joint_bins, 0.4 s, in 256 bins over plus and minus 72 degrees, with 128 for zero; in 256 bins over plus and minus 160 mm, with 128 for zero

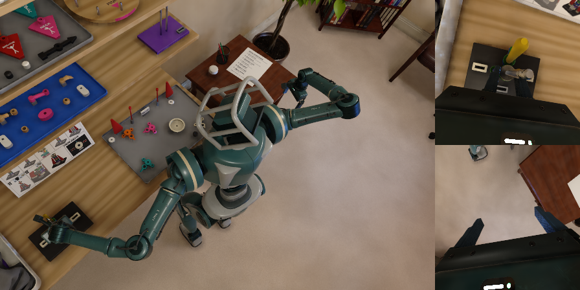R joints 44 137 -68 126 111 -62 90, 169 -518 227, 0 0 -100, 99 -17 0, 110. L joints 111 127 -113 81 -85 56 -34, 194 734 116, 48 14 -86, 27 -96 0, 31. Torso joints 372. Base. Camera -331 508 1553, 31 -36 -88, -54 -83 15

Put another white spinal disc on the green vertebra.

128 128 128 128 128 128 128 255 128 128 128 128 128 128 128 104 128 128 128 128
